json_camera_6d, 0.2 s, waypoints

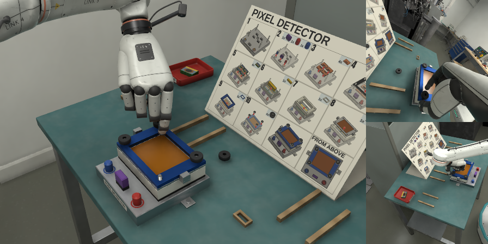R -54 -5 883, 2 80 59, 26 57 -78, 21, tips 21 37 176, 21 97 178, 10 61 96, -14 57 86, -31 55 78. Base. Camera 611, -2 -81 -59
{"arm": {"position": [-0.054, -0.005, 0.883], "rotation": [0.965, -0.170, 0.200, 0.262, 0.570, -0.779], "gripper": 0.021, "thumb": [0.021, 0.037, 0.176], "index": [0.021, 0.097, 0.178], "middle": [0.010, 0.061, 0.096], "ring": [-0.014, 0.057, 0.086], "little": [-0.031, 0.055, 0.078]}, "base": [0.000, 0.000, 0.000]}

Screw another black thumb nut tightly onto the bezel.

{"arm": {"position": [-0.055, -0.007, 0.882], "rotation": [0.950, -0.198, 0.241, 0.312, 0.560, -0.768], "gripper": 0.021, "thumb": [0.021, 0.036, 0.176], "index": [0.021, 0.097, 0.178], "middle": [0.009, 0.062, 0.102], "ring": [-0.014, 0.057, 0.091], "little": [-0.030, 0.056, 0.082]}, "base": [0.000, 0.000, 0.000]}
